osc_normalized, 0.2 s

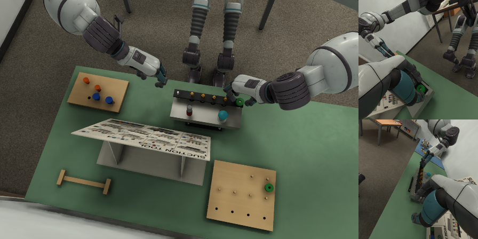R 610 -183 956, 0 0 -100, 17 99 0, 40, tips 22 28 153, 34 89 154, 9 88 155. L 624 157 937, -1 1 -100, 40 92 1, 31, tips 22 -32 153, 33 -83 154, 9 -84 154. Base. Camera 1053 37 1772, -35 -10 -93, -19 98 -3

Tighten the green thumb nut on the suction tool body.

[0.000, 0.000, 0.000, 0.000, 0.000, 0.000, 0.33, 0.000, 0.000, 0.000, 0.000, 0.000, 0.000, 0.000, 0.000, 0.000, 0.002, -0.002, -0.001, 0.002, -0.004, 0.399, 0.49, 0.000, 0.000, 0.000, 0.000, 0.000, 0.000, 0.000, 0.000, 0.000, 0.000, 0.000, 0.000]
